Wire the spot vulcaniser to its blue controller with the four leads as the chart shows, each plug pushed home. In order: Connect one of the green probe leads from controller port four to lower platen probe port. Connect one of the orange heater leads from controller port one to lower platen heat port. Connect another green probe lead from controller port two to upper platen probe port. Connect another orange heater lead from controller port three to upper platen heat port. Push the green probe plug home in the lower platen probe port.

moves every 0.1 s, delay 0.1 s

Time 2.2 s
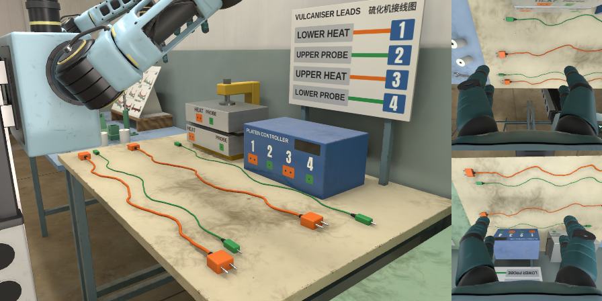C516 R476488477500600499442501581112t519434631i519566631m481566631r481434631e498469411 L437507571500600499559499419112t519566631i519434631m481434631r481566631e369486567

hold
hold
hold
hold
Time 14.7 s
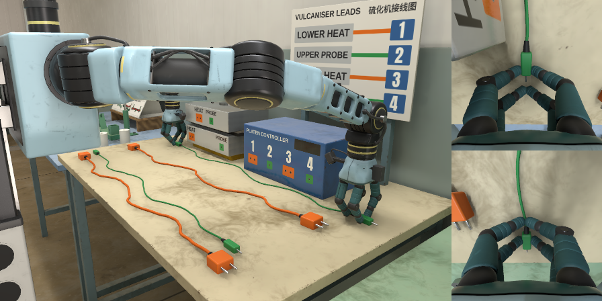C516 R572590437500600500581500559000t519491628i519505627m481513629r481487630e511510397 L447589610499600500419499441010t519512631i519486631m481494628r481505628e384514571

Ri500478486
Ri500479487
Rm500470483r500531483
Rt500515492i500480488r500530483 L499499499
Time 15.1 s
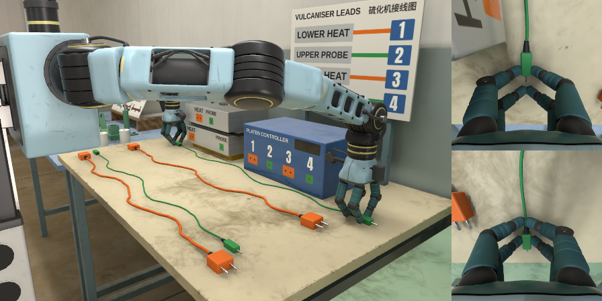C516 R572590437500600500581500559000t519491629i519505627m481512630r481487630e511510397 L447589610499600500419499441010t519512631i519486631m481494628r481505628e384514571

Rm500471483 L497498498t500489496i500518492m500508496r500492496
Rr500530483 L495497497
Rm500471484r500529484 L491497494
Rt500514493i500482489m500472484 L488497492
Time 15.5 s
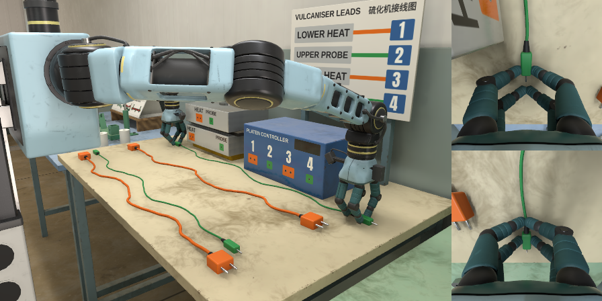C516 R572589437500600500581500559000t519492628i519504627m481513630r481487630e511510397 L446589610499600500419499441011t519512631i519486631m481494628r481505628e383514571

Rt500513493 L484497488t500490496i500517493m500507497r500493497
Rt500513494i500482490m500472485 L481498486
Ri500483490r500528485 L480499485
Rm500473485 L480501486500500500500i500516493
